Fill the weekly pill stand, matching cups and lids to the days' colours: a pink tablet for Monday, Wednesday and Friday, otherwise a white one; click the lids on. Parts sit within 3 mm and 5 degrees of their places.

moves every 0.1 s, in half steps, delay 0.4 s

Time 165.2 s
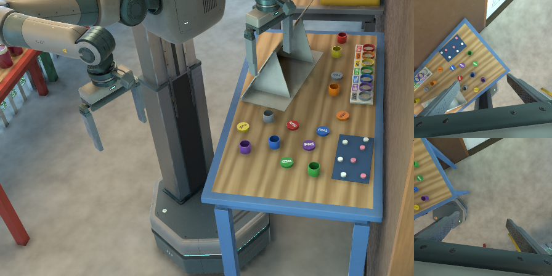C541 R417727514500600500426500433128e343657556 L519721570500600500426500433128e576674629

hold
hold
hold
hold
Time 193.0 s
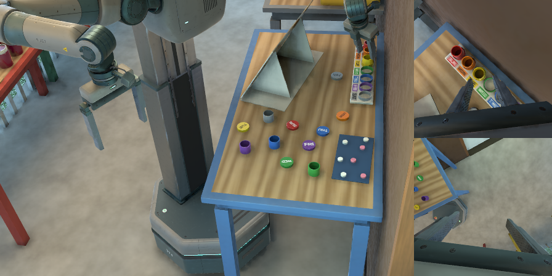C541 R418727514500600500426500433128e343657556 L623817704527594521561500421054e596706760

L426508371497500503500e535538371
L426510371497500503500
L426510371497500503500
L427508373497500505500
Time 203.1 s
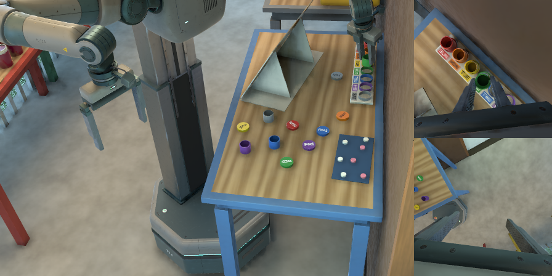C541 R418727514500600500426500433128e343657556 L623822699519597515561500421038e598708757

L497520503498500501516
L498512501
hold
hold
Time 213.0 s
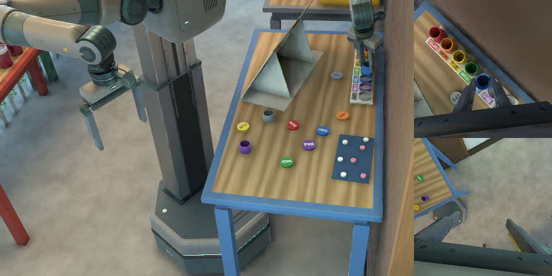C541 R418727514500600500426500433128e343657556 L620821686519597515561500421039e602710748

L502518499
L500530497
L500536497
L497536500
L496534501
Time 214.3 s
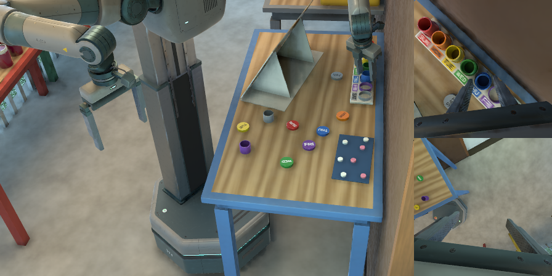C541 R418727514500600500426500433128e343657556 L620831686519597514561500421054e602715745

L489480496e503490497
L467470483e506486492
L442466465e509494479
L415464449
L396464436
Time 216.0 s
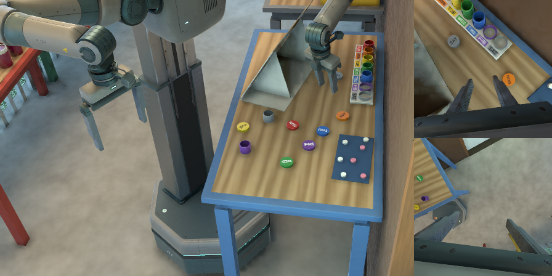C541 R418727514500600500426500433128e343657556 L575818656519597514561499421054e607725713

L372498422e438552354
L371506421e427552357
L372514422e418546362
L373518421e415524358
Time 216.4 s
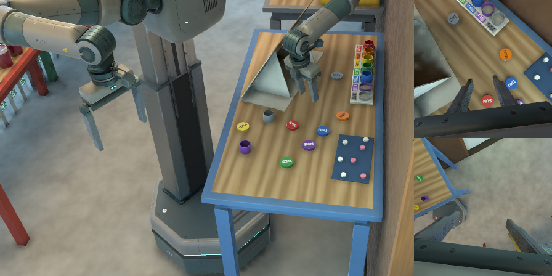C541 R417727514500600500426500433128e343657556 L555815643519597514561500421054e603732689

L373520421e411514363
L375520419
L376524421
L376528424
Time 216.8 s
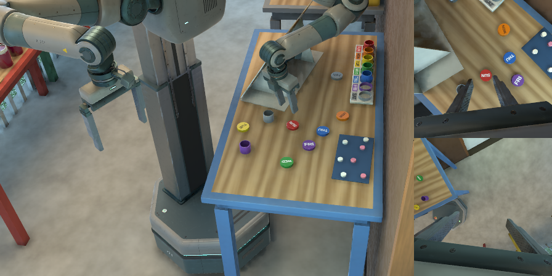C541 R417727514500600500426500433128e343657556 L535816629519597515561500421054e593740666

L387532433
L401532442
L428530458
L454526473
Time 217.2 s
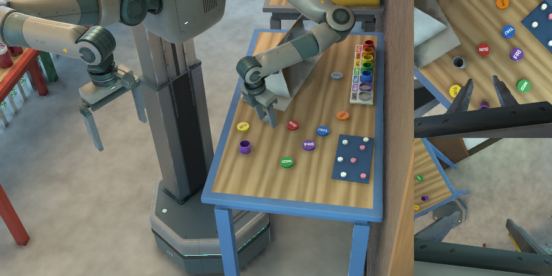C541 R417727514500600500426500433128e343657556 L515819616519597515561500421054e577744645

L477518488
hold
hold
hold
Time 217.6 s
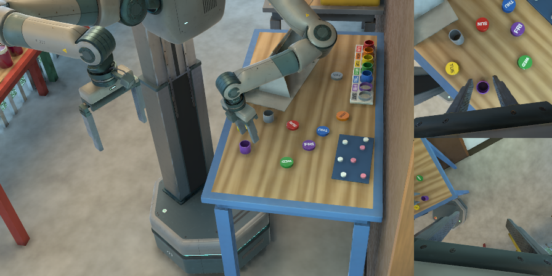C541 R417727514500600500426500433128e343657556 L499825606519597515561500421054e562749633

hold
hold
hold
L501498504
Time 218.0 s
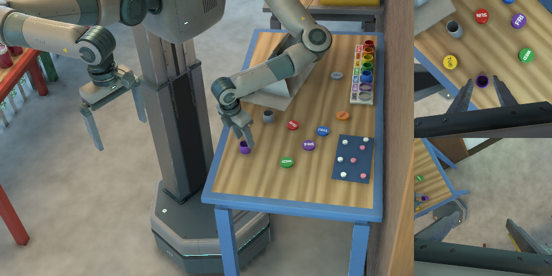C541 R417727514500600500426500433128e343657556 L496827604519597514561500421054e559750632

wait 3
L500512506
L498526507
L498534507
L498534504
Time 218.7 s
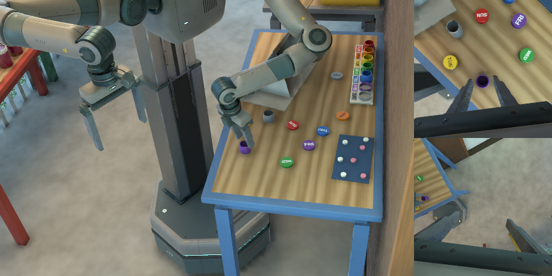C541 R417727514500600500426500433128e343657556 L496827604519597514561500421054e559750632

L498524504
L498516504
hold
hold
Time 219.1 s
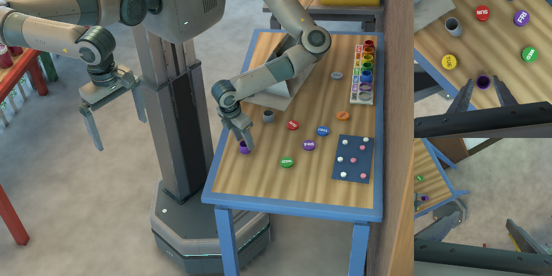C541 R417727514500600500426500433128e343657556 L496830605519597514561500421054e558752633

hold
L500500503498500501476
hold
hold
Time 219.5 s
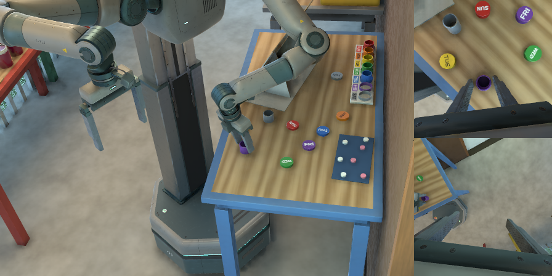C541 R417727514500600500426500433128e343657556 L496834605519597514561500421054e557753633

L500500503500500500500
hold
hold
L503490503
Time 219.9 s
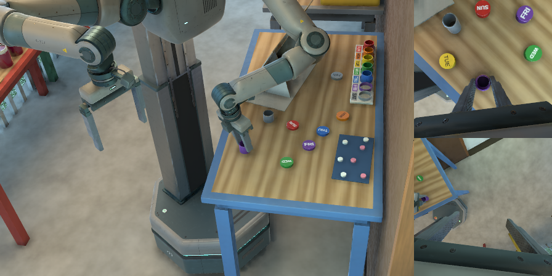C541 R417727514500600500426500433128e343657556 L496834605519597514561500421039e558753634

L509480508
L532468520
L558464535
L588466549
L608474561
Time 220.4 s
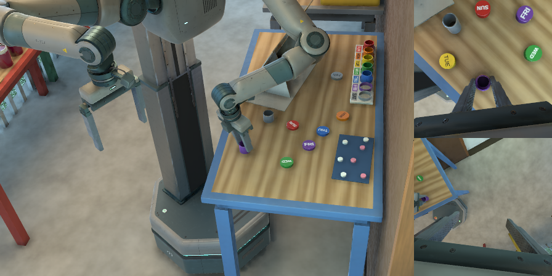C541 R417727514500600500426500433128e343657556 L496834605519597514561500421039e557753634

L620478569
L627480574
L630484577
L632484577
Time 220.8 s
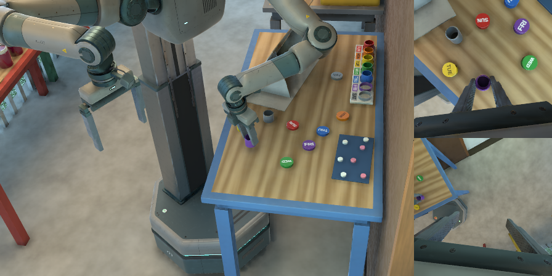C541 R417727514500600500426500433128e343657556 L503829609519597514561499421039e566750637

L631484578
L631480578
L632480580
L635480580
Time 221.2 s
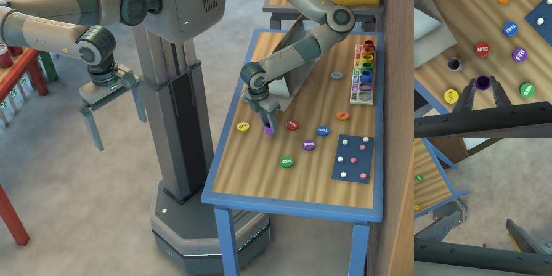C541 R418727514500600500426500433128e343657556 L520826618519597514561500421039e583744652

L635482580
L632484580
L632486580e541438636
L632486580e532436635
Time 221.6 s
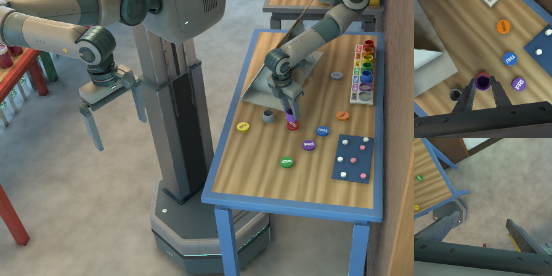C541 R417727514500600500426500433128e343657556 L543823632519597514561500421039e597736672

L632486580e522438633
L632486577e513444627
L631488575e505448618
L630492574
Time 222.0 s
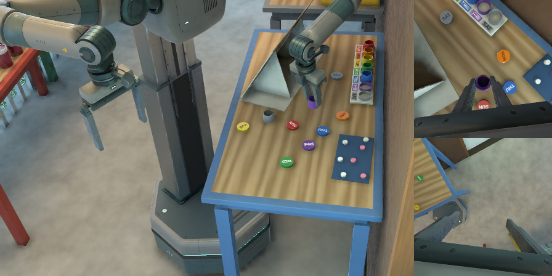C541 R417727514500600500426500433128e343657556 L565821644519597514561500421039e606727694

L630496574
L631500575
L622504570
L607506562
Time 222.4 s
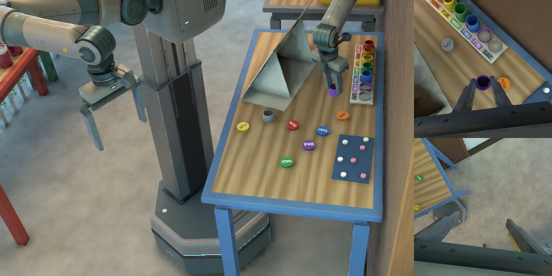C541 R417727514500600500426500433128e343657556 L583819655518597514561500421039e609717715

L579508544
L552510527
L527508514
hold
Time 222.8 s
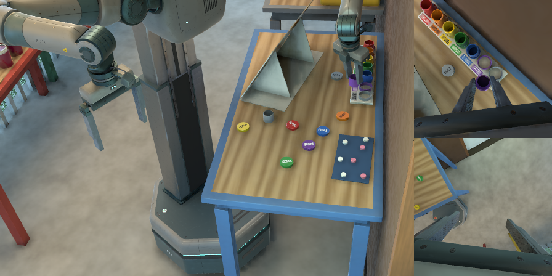C541 R418727514500600500426500433128e343657556 L606819668518597514561500421039e607712731

hold
hold
hold
hold
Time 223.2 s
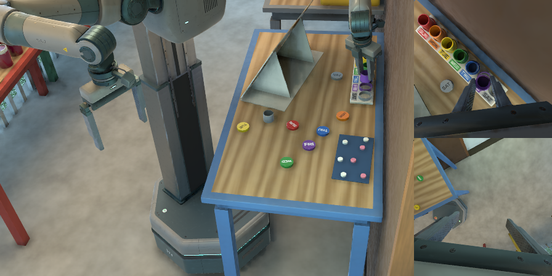C541 R418727514500600500426500433128e343657556 L617821673519597514561500421039e606711736

hold
L497500500
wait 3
L498506501
L499516498
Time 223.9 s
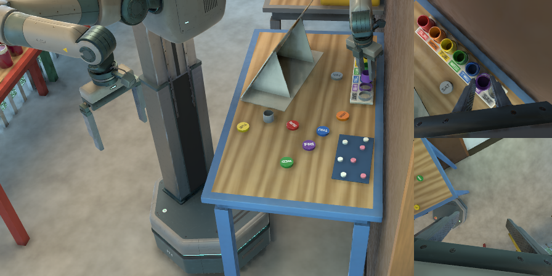C541 R418727514500600500426500433128e343657556 L617821674519597514561500421039e606711737

L500528500e505506481
L500536500e503514479
L500538500e503514479
L498536501
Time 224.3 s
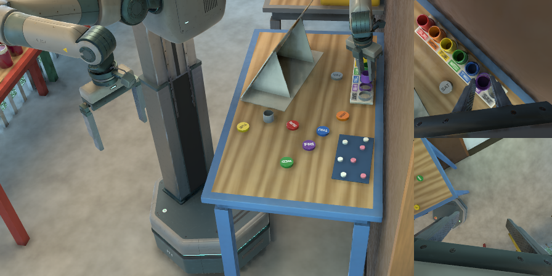C541 R418727514500600500426500433128e343657556 L617821674519597514561500421039e606711736

L498528501
L500522503500500500515
L498514501
L500508500
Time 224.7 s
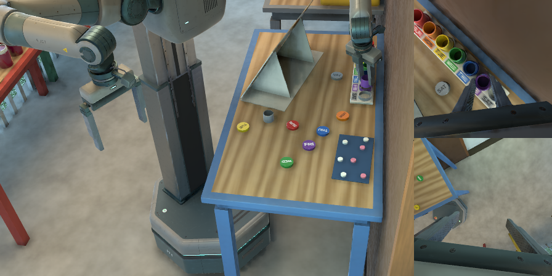C541 R418727514500600500426500433128e343657556 L617827673519597514561500421039e606713734

hold
hold
hold
L498486501
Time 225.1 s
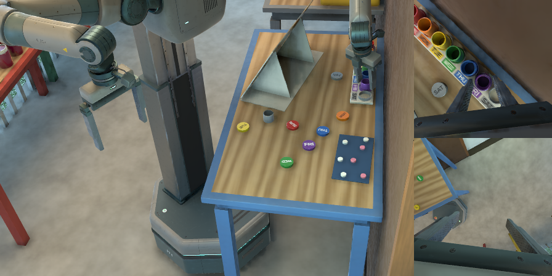C541 R418727514500600500426500433128e343657556 L617831673519597514561500421054e607714732

L496468501500498500500
L479444494500488500500
L459424485502478499500
L433414476502462499500
L412414470503448497500
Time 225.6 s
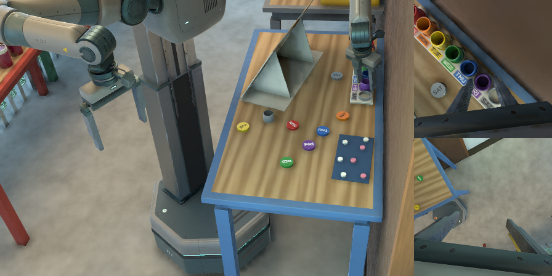C541 R418727514500600500426500433128e343657556 L617831673519597514561500421054e607715732

L392420468503438497500
L381428467504430499500e513496437
L375438469504424499500
L372446469506420498500
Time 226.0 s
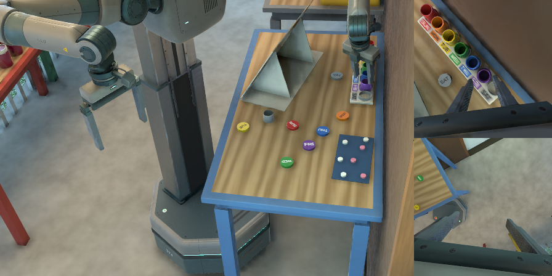C541 R418727514500600500426500433128e343657556 L612821671518597516569500427054e607712733

L368454467506418500500
L367460466506416500500
L365468464504416502500e502520428
L365476464504416502500e499522428
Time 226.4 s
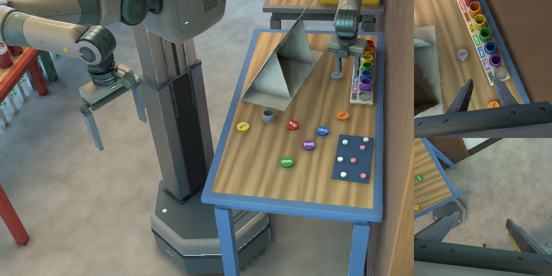C541 R418727514500600500426500433128e343657556 L594809665511597523590500457054e609711725

L363480464504420502500
L360482461504430502500
L360486461505448503500
L362494459
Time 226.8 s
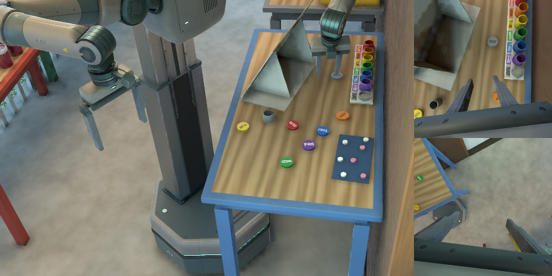C541 R418727514500600500426500433128e343657556 L574802659500596528600500501054e610714714

L369504462505506503500e469544364
L378516464504538502500e457542343
L395530471504562502500
L411544478504572502500
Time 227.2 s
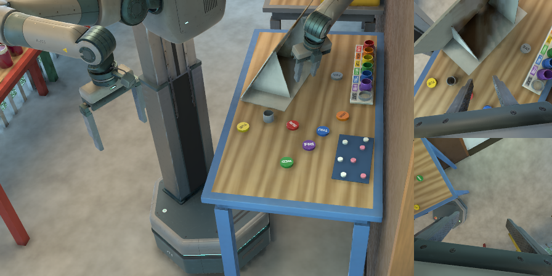C541 R417727514500600500426500433128e343657556 L552800652489595528592500539054e609718701

L429570487504570502500
L444592489501562502500
L462604495501544502500
L476600494500528500500
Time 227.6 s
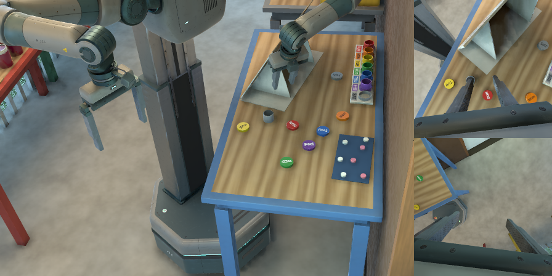C541 R417727514500600500426500433128e343657556 L532802646491594532596500528054e603725678

L487580497
L492556499
L496532501
hold
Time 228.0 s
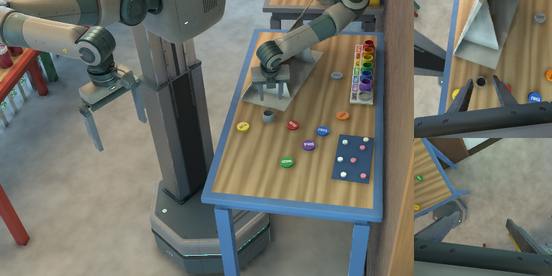C541 R417727514500600500426500433128e343657556 L522815643502594535600500493054e593736662

L498504501
hold
hold
L497512503
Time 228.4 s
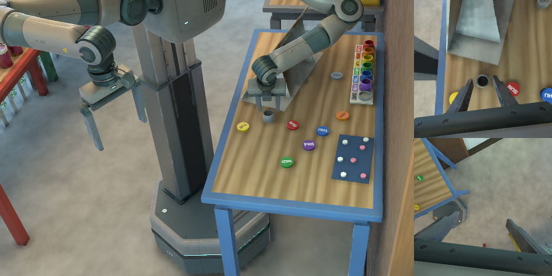C541 R417727514500600500426500433128e343657556 L521825643505593536599500488054e589742660

L497526503
L497538505e492516499
L498540504
L500530503
L501520502
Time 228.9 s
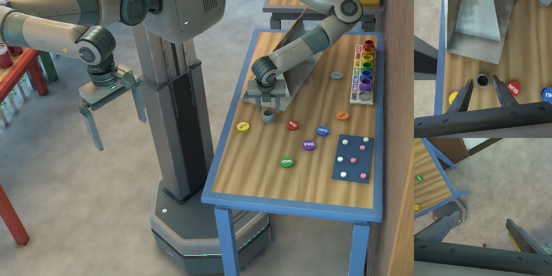C541 R417727514500600500426500433128e343657556 L520826643505594535599500487054e588743660

hold
L500504503
hold
L500500503500500500475
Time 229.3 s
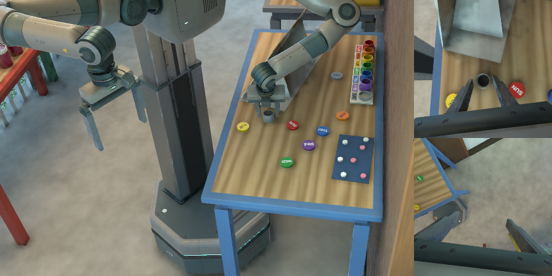C541 R417727514500600500426500433128e343657556 L520832643505594535599500487054e587745660

hold
hold
hold
hold
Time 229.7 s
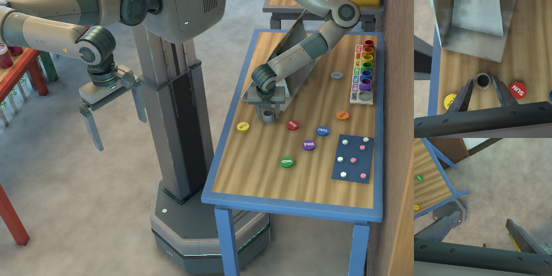C541 R417727514500600500426500433128e343657556 L520834643505594535599500487054e587746661

hold
hold
L503498503
hold
hold
L501498504
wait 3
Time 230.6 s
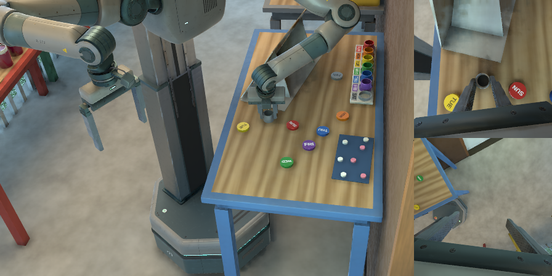C541 R417727514500600500426500433128e343657556 L520834643505594535599500487039e587746661

L501488502
L507476499498502501500
L526464494498504501500
L551458486500508500500
L583456477500514500500
L607458472500520500500
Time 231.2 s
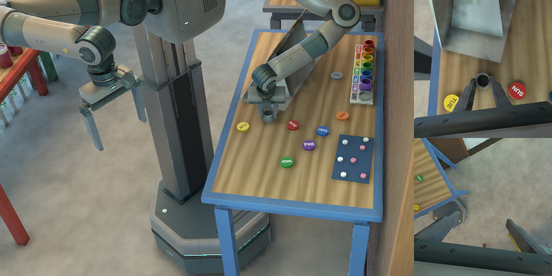C541 R417727514500600500426500433128e343657556 L520833643505593535599500487039e587746661

L626462483500528500500
L638466496500536500500
L639472514500544500500e550426557
L637478526499546498500
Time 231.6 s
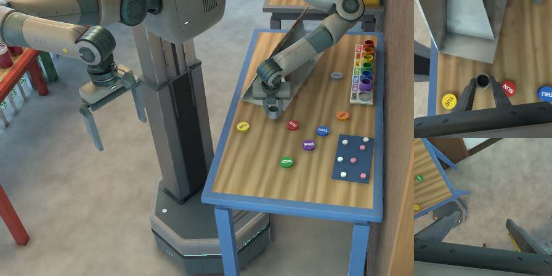C541 R417727514500600500426500433128e343657556 L527828641506594534599500483039e591740662

L635482536500546497500
L636482540500542497500
L638484543502540499500
L639486548500536500500
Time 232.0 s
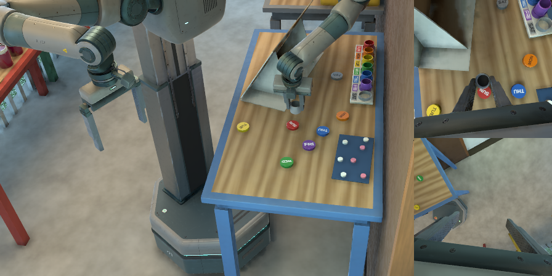C541 R418727514500600500426500433128e343657556 L548822639511594533594501466039e599729670

L637490552500534500500e528448602
L639492553499530498500e522450601
L639494553499528498500
L635496552500528500500
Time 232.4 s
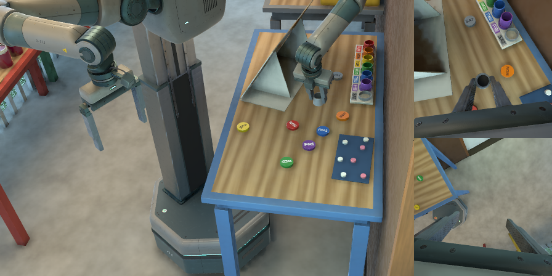C541 R417727514500600500426500433128e343657556 L569819645519594529583500445039e606719683

L627502545500526500500
L610508538502522499500
L583512527500516497500
L553514516
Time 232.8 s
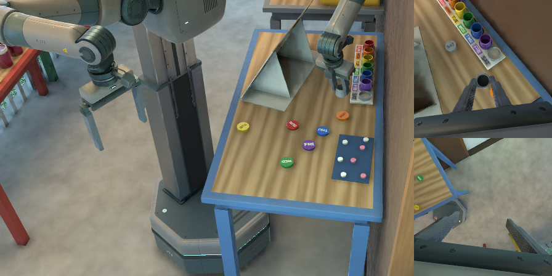C541 R417727514500600500426500433128e343657556 L591818653524594525572500431039e610711700

L526510509499506498500
L511506504
hold
hold
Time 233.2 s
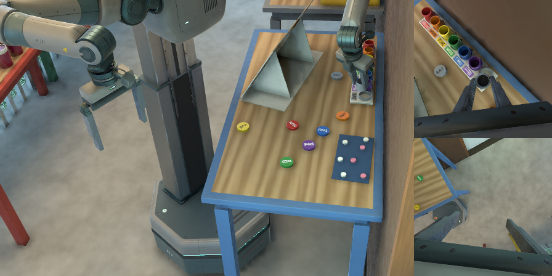C541 R418727514500600500426500433128e343657556 L609819659527594522563501422039e611708711

hold
L498508501
L498518501
L500530503e499514483
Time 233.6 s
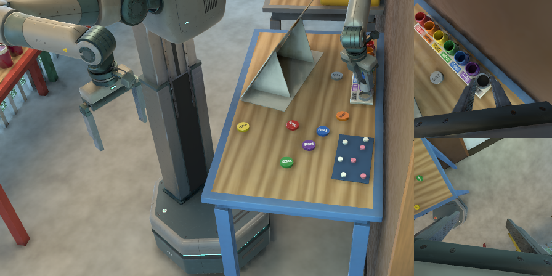C541 R418727514500600500426500433128e343657556 L613821660528594521561500421039e610708713

L500536503e499516483
L498536501e497520481
L500534500e497520484
L500528500e497518484
L501522502500500500516
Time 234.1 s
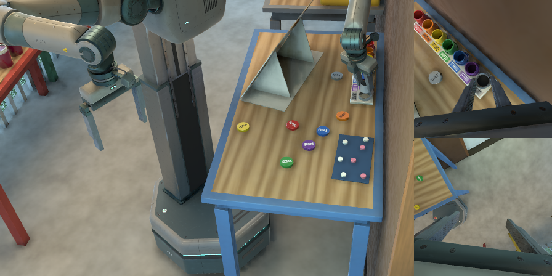C541 R418727514500600500426500433128e343657556 L613823660528594521561500421039e610709712

L500516503
hold
hold
hold
